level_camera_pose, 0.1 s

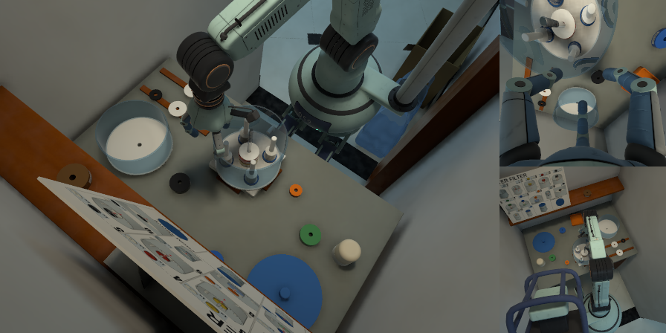R -46 713 403, 1 100 0, -66 1 -76, 69, tips 0 -43 146, 37 21 146, -37 21 147. Base. Camera 916, 5 91 42, 100 -6 0
R488678351501600500434501424069t500500500i500500500m500500500 B500500500

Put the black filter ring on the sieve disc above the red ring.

R478683347500600500432500427071i501501500m499500500
